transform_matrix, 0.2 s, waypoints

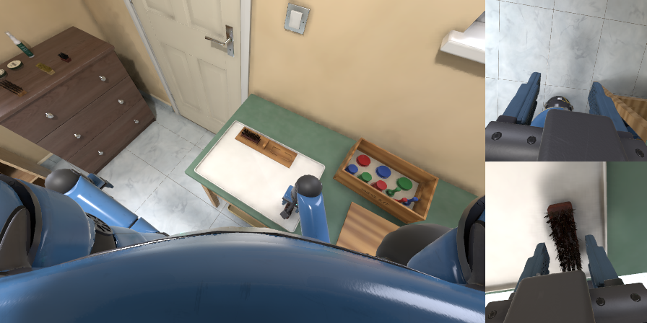R 291 -193 49, 0 0 -100, -51 -86 0, 50. L 298 559 116, 16 25 -95, 84 -54 0, 66. Base. Camera 93 2 817, 46 1 -89, 3 -100 0
right matrix: 0.859 -0.511 -0.004 0.291 -0.511 -0.859 -0.001 -0.193 -0.003 0.003 -1.000 0.049; gripper: 0.050
left matrix: 0.519 0.840 0.159 0.298 0.801 -0.543 0.252 0.559 0.297 -0.004 -0.955 0.116; gripper: 0.066
base: 0.000 0.000 0.000

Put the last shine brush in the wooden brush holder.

right matrix: 0.855 -0.518 -0.003 0.291 -0.518 -0.855 -0.001 -0.192 -0.002 0.002 -1.000 0.028
left matrix: 0.519 0.840 0.158 0.299 0.801 -0.543 0.252 0.559 0.297 -0.004 -0.955 0.116
